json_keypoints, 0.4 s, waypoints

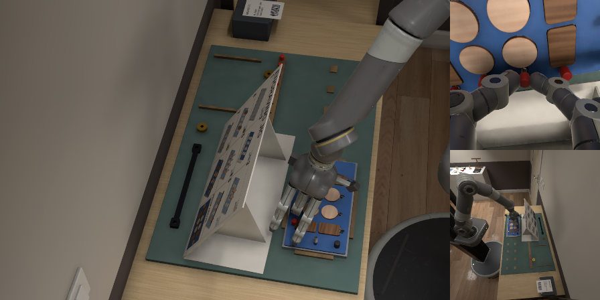R 430 309 61, 20 4 -98, -3 100 3, 8, tips 0 -17 176, 30 100 175, 0 14 178, -30 94 176. Base. Camera 86 1221 1487, 32 -53 -78, -88 -47 -4
{"arm": {"points": [406.4, 304.2, 178.7, 430.4, 294.6, 60.6, 429.5, 322.6, 61.5], "thumb": [0.0, -17.3, 175.6], "index": [30.3, 99.6, 174.8], "middle": [0.0, 14.1, 178.3], "ring": [-30.3, 94.3, 176.5]}, "base": [0.0, 0.0, 0.000]}

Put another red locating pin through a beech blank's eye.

{"arm": {"points": [406.2, 302.6, 170.8, 430.3, 298.1, 52.9, 429.6, 318.1, 53.7], "thumb": [0.0, -10.8, 173.4], "index": [30.3, 99.3, 174.9], "middle": [0.0, 4.3, 174.9], "ring": [-30.3, 95.3, 176.5]}, "base": [-0.1, 0.0, 0.000]}
